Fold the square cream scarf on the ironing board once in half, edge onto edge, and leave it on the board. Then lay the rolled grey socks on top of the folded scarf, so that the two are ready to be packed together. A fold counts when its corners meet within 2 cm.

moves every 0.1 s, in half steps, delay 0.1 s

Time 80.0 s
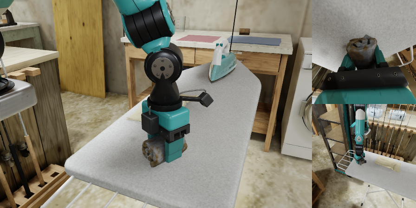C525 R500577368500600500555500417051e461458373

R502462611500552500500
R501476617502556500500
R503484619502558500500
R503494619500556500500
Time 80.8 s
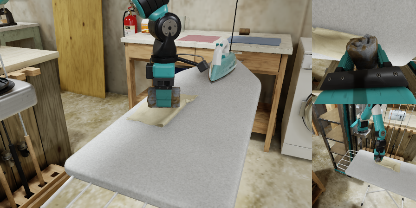C525 R502571416500600500481500402044e458460400

R503540597500550500500
R501546574502536500500
R501548550502518500500
R501542528502506498500
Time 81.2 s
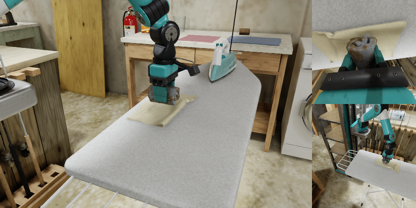C525 R502579433499600500452499412044e461468411

R501532512500502498500
R500516502
hold
hold
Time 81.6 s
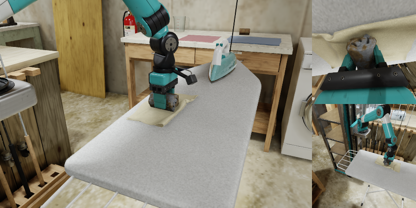C525 R502585436500600500451500413044e463472413

R500502500
hold
hold
hold
R500500500
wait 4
R500500500500500500497
hold
hold
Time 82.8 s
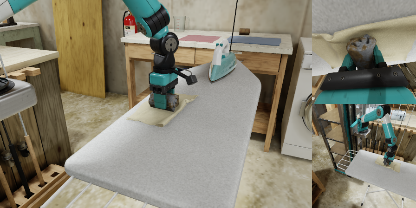C525 R502585436500600500451500413043e463472413

hold
hold
hold
hold
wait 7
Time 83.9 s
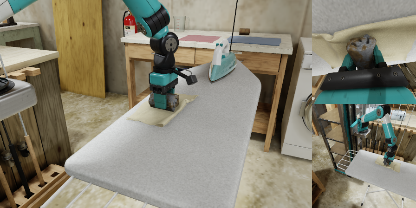C525 R502585436500600500451500413043e463472413

hold
hold
hold
hold
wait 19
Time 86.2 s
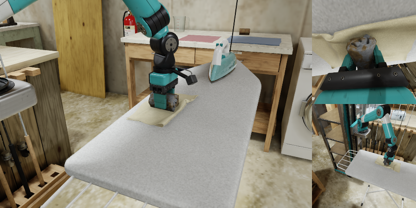C525 R502585436500600500451500413043e463472413

hold
hold
hold
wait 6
R500502500500500500531
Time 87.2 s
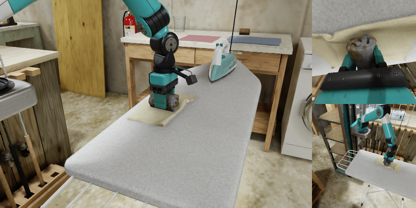C525 R502585436500600500451500413043e463472413

hold
hold
hold
R500496500
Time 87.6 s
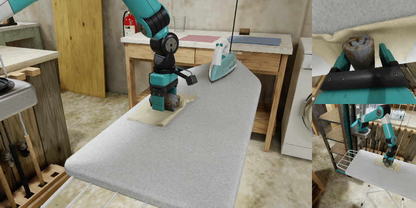C525 R502585436500600500451500413074e463472413

R498484500
R498464500
R494436497
R487414493
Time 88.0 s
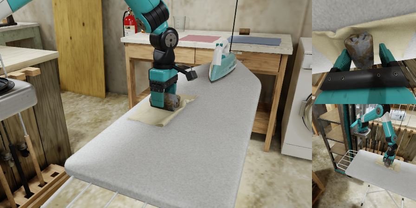C525 R502578436500600500451500413074e460467411

R477406486
R470408481
R466422479
R466438481
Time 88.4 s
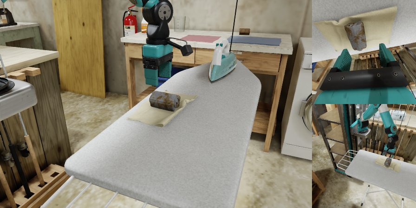C525 R496559432501600500451500413074e449454404

R471456483
R479472488
R489486493
hold
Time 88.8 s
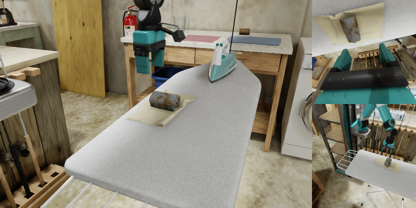C525 R492553430500600500451500413074e443449401

hold
hold
hold
hold
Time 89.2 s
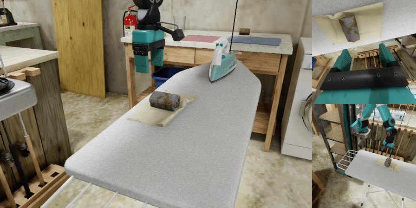C525 R491552430500600500451500413074e443449401

hold
hold
hold
hold
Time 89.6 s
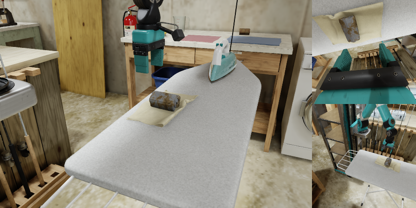C525 R491552430500600500451500413074e443449401

hold
hold
hold
hold
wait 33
done
